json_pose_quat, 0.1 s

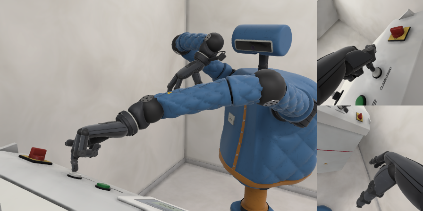R 363 68 1414, 0 0 -100, 100 0 0, 96, tips 17 -13 122, 29 106 124, 6 107 125, -18 107 121. L 738 441 1359, 44 37 -82, -86 -7 -50, 0, tips 55 -87 75, 24 -56 125, 6 -40 64, -13 -38 59. Camera 685 1092 1688, -20 -94 -28, -98 21 -1
{"right": {"position": [0.363, 0.068, 1.414], "rotation": [0.001, -0.707, -0.707, 0.002], "gripper": 0.096, "thumb": [0.017, -0.013, 0.122], "index": [0.029, 0.106, 0.124], "middle": [0.006, 0.107, 0.125], "ring": [-0.018, 0.107, 0.121]}, "left": {"position": [0.738, 0.441, 1.359], "rotation": [0.296, -0.730, 0.614, -0.054], "gripper": 0.000, "thumb": [0.055, -0.087, 0.075], "index": [0.024, -0.056, 0.125], "middle": [0.006, -0.040, 0.064], "ring": [-0.013, -0.038, 0.059]}}

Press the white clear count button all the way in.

{"right": {"position": [0.361, 0.068, 1.415], "rotation": [0.000, -0.707, -0.707, 0.002]}, "left": {"position": [0.719, 0.443, 1.379], "rotation": [0.296, -0.730, 0.613, -0.053]}}
